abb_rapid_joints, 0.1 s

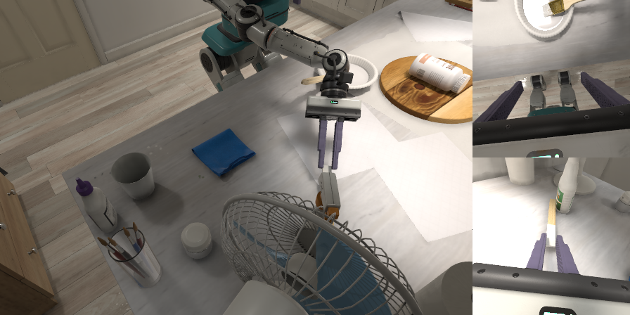R joints 83 12 -75 23 22 -63 -108, 800 -407 47, 57 -61 -55, -74 -68 -1, 21. L joints 116 3 -75 80 114 -109 85, 371 -40 223, 0 0 -100, 0 -100 0, 128. Torso joints 227. Camera 1054 -862 658, -52 37 -77, 61 79 -4
T_ROB_R: MoveAbsJ [83.1,11.9,-74.7,23.5,22.3,-63.3,-107.8], vmax, fine, tool0;
T_ROB_R: g_MoveTo 21.0;
T_ROB_L: MoveAbsJ [116.3,2.8,-74.7,79.5,114.4,-109.4,84.6], vmax, fine, tool0;
T_ROB_L: g_MoveTo 128.0;
Set_torso [227.0];

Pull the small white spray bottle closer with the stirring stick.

T_ROB_R: MoveAbsJ [84.0,10.1,-74.4,21.1,22.0,-67.7,-105.9], vmax, fine, tool0;
T_ROB_R: g_MoveTo 0.5;
T_ROB_L: MoveAbsJ [116.3,2.8,-74.7,79.6,114.4,-109.4,84.6], vmax, fine, tool0;
